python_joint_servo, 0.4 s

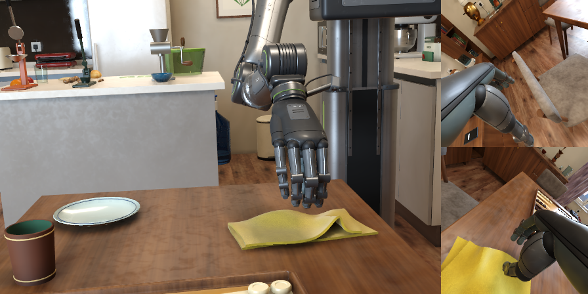R joints 24 18 85 17 -72 3, 716 -340 91, -2 0 -100, 100 5 -2, 51, tips 18 21 148, 25 89 149, 5 90 149, -15 91 145, -33 93 130. L joints 31 12 96 9 -89 10, 729 266 197, 0 0 -100, -100 0 0, 114, tips 18 13 147, 25 -124 148, 5 -124 149, -15 -125 145, -33 -123 122. Torso joints 825. Camera 1608 -524 368, -98 4 -21, 5 100 -4
right.servo_j([0.424, 0.318, 1.485, 0.303, -1.261, 0.046])
right.gripper.move(0.051)
right.move_thumb(0.018, 0.021, 0.148)
right.move_index(0.025, 0.089, 0.149)
right.move_middle(0.005, 0.090, 0.149)
right.move_ring(-0.015, 0.091, 0.145)
right.move_little(-0.033, 0.093, 0.130)
left.servo_j([0.547, 0.217, 1.670, 0.155, -1.549, 0.170])
left.gripper.move(0.114)
left.move_thumb(0.018, 0.013, 0.147)
left.move_index(0.025, -0.124, 0.148)
left.move_middle(0.005, -0.124, 0.149)
left.move_ring(-0.015, -0.125, 0.145)
left.move_little(-0.033, -0.123, 0.122)
torso.move(0.825)

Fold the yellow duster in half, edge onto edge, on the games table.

right.servo_j([0.387, 0.333, 1.526, 0.499, -1.256, -0.232])
right.move_index(0.025, 0.089, 0.150)
right.move_ring(-0.015, 0.090, 0.144)
